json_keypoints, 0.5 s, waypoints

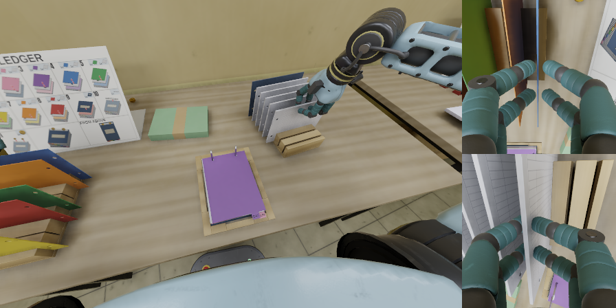R 478 -314 139, 32 5 -95, -93 -15 -32, 0, tips 18 -14 133, 19 0 124, -19 0 124, -19 -15 132. L 426 486 180, 0 0 -100, 100 4 0, 6, tips 19 12 131, 19 -11 131, -19 -11 131, -19 11 131. Base. Camera 126 -12 446, 58 -11 -80, -18 -98 0
{"right": {"points": [440.2, -319.6, 252.8, 487.8, -312.3, 142.5, 469.2, -315.4, 136.0], "thumb": [18.2, -14.1, 133.5], "index": [18.6, -0.4, 124.2], "middle": [-18.6, -0.2, 124.4], "ring": [-18.6, -15.0, 132.0]}, "left": {"points": [426.1, 485.9, 299.7, 439.3, 486.2, 179.7, 412.8, 485.2, 179.7], "thumb": [18.6, 11.5, 131.2], "index": [18.6, -11.1, 131.0], "middle": [-18.6, -11.3, 130.8], "ring": [-18.6, 11.1, 130.8]}, "base": [0.0, 0.0, 0.000]}

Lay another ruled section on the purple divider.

{"right": {"points": [441.1, -316.5, 323.6, 486.0, -307.8, 212.2, 467.1, -310.3, 206.2], "thumb": [17.8, -0.1, 128.6], "index": [18.6, -11.9, 116.6], "middle": [-18.6, -11.9, 116.7], "ring": [-18.6, -5.1, 128.6]}, "left": {"points": [425.9, 485.8, 299.8, 439.1, 486.2, 179.8, 412.7, 485.1, 179.8], "thumb": [18.6, 11.5, 130.7], "index": [18.6, -11.4, 131.1], "middle": [-18.6, -11.6, 131.0], "ring": [-18.6, 11.5, 130.9]}, "base": [-0.1, 0.0, 0.000]}
